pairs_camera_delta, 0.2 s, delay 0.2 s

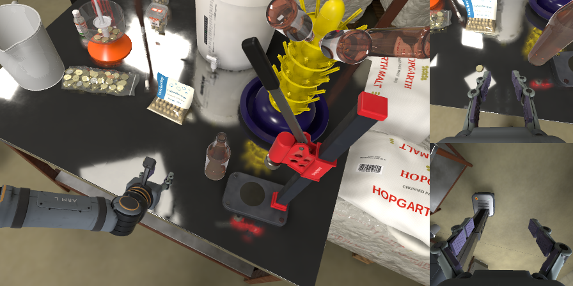R 220 649 66, -7 46 88, 35 84 -41, 106. L -157 91 815, 16 -27 95, 95 30 -7, 45. Camera 896, 7 -46 -88

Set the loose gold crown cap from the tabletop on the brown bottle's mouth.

R: position x=+0 y=-1 z=+0 rotation rx=+0.0 ry=+0.1 rz=-0.1 grip=+1 | L: position x=-53 y=-40 z=+76 rotation rx=+0.0 ry=-1.1 rz=-2.1
